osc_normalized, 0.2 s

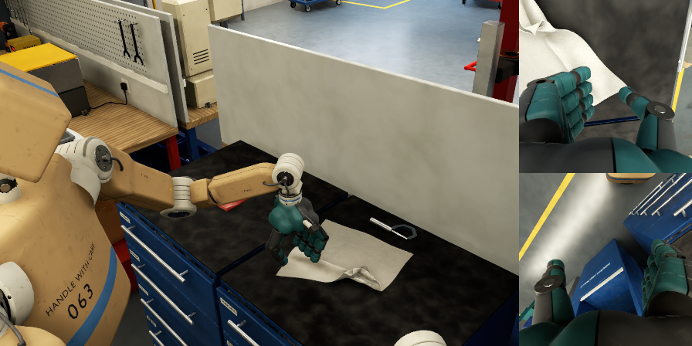R 660 -242 179, 0 0 -100, 0 100 0, 156, tips 0 -96 181, 43 93 184, 14 93 184, -14 93 184, -43 93 184. L 472 434 70, 2 1 -100, -83 -56 -2, 50, tips 0 39 180, 43 -36 183, 14 -36 183, -14 -36 183, -43 -36 183. Camera 522 -673 1001, -10 85 -52, 99 7 -7

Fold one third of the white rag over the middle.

[-0.002, 0.000, 0.001, 0.000, 0.000, 0.000, -1.00, 0.000, 0.000, 0.000, 0.000, 0.000, 0.000, 0.000, 0.000, 0.000, 0.000, 0.000, 0.000, 0.000, 0.000, 0.000, -0.056, 0.003, -0.073, 0.002, -0.004, -0.018, 0.35, 0.000, 0.000, 0.000, 0.000, 0.000, 0.000, 0.000, 0.000, 0.000, 0.000, 0.000, 0.000, 0.000, 0.000, 0.000]
